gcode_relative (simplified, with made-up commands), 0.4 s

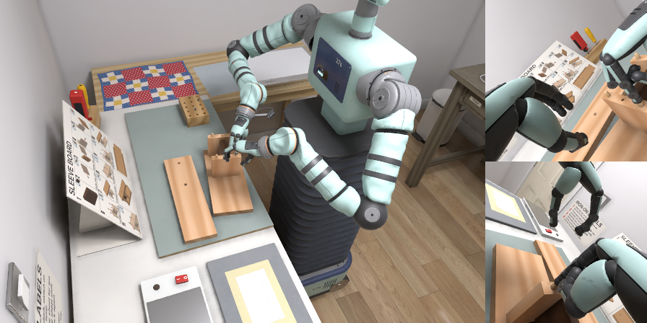R 374 1 998, 20 29 -94, 73 59 34, 0, tips 18 37 68, 14 41 105, 5 36 63. L 407 81 1042, 26 -25 -93, -83 44 -35, 36, tips 13 -15 105, 18 -64 106, 4 -64 105. Base. Camera 721 860 1867, -28 -65 -70, -93 35 5

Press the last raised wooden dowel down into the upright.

T1 G91 G1 X-0.9 Y-0.8 Z16.6
T2 G91 G1 X0.4 Y0.1 Z-0.2 A0.0 B0.0 C0.0 S36.5
